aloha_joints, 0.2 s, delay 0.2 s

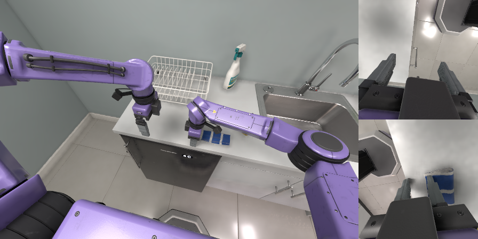R joints 84 13 85 85 55 100 133, 475 28 18, -3 0 -100, 100 -3 -3, 38. L joints 153 40 33 121 -30 -78 -21, 421 199 173, 0 0 -100, -100 4 0, 94. Torso joints 758. Camera 124 18 599, 61 14 -78, 23 -97 0
[2.674, 0.697, 0.580, 2.108, -0.531, -1.363, -0.368, 1.00, 1.465, 0.220, 1.477, 1.486, 0.969, 1.752, 2.328, 0.41, 0.758]

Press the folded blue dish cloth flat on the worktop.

[2.672, 0.696, 0.580, 2.105, -0.531, -1.363, -0.370, 1.00, 1.457, 0.216, 1.474, 1.477, 0.966, 1.744, 2.327, 0.41, 0.758]
